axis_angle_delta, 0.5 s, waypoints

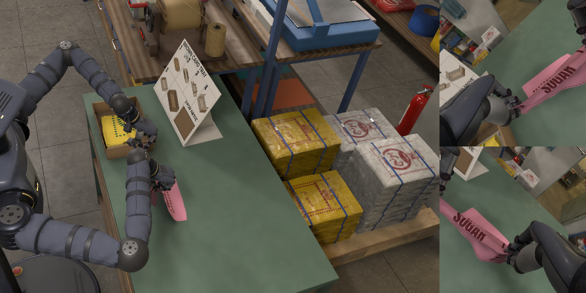R 519 -69 1013, -11 2 -99, 98 15 -11, 0, tips 14 34 124, 22 47 124, 3 47 125, -10 43 56, -22 42 51. L 517 134 1013, -12 -3 -99, -99 12 11, 0, tips 14 -34 125, 24 -48 125, 5 -47 125, -10 -43 56, -22 -42 51. Base. Camera 245 -1033 2270, 31 62 -72, 93 -34 11

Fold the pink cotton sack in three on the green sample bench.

right position: -3.9 0.0 7.3; rotation: -0.01 0.99 0.14 2.9; thumb: 0.3 2.3 -0.9; index: -0.2 -1.1 -0.5; middle: 0.2 -0.9 -0.5; ring: -0.1 0.0 -0.1; little: 0.1 0.0 0.0
left position: -3.9 -0.1 7.4; rotation: -0.10 0.98 -0.14 2.9; thumb: 0.3 -2.6 -1.0; index: -0.4 1.2 -0.5; middle: -0.1 1.0 -0.6; ring: 0.0 0.1 0.0; little: 0.0 0.0 0.0
base: 0.0 0.0 0.0
